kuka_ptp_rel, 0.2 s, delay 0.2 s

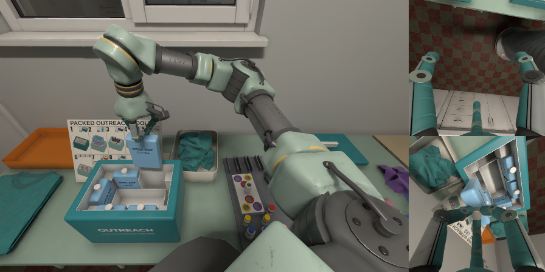R joints 93 33 -72 103 -141 132 114, 519 -148 390, 16 1 -99, 7 100 2, 15, tips 0 -15 146, 13 8 145, -14 8 145. L joints -14 133 16 85 -85 112 -119, 412 466 541, 0 0 -100, 0 -100 0, 142, tips 0 82 147, 71 -41 147, -71 -41 147. Torso joints 485. Base. Head -38 41. Camera 93 -51 729, 59 -46 -66, -62 -79 0

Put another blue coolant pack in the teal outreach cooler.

R: PTP_REL {A1 -2.48, A2 0.41, A3 0.17, A4 0.34, A5 -0.35, A6 -1.76, A7 0.23}
R: GRIP(13.1)
